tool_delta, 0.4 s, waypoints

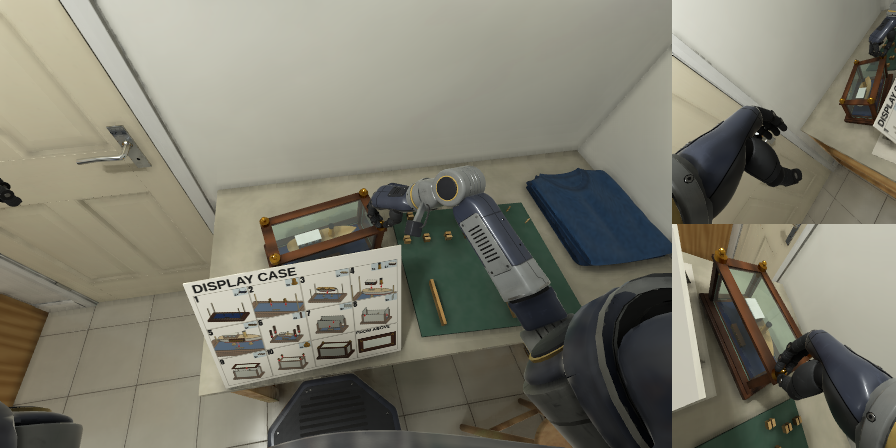R 113 600 402, -1 100 2, -82 -2 57, 1, tips 11 38 122, 23 51 121, 4 58 122, -10 41 58, -21 40 53. L -458 318 212, 8 98 20, -36 21 -91, 66, tips 15 -6 125, 21 -87 125, 4 -87 125, -12 -88 122, -27 -89 109. Base. Head -9 56. Camera 1578, 0 83 56, 100 0 0

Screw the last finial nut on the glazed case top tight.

R500501518502500559499t508529486i499494497m501488496r499501499l500501498 L499498501500500500500t500500500i500500500m500500500r500500500l500499500 B500500500
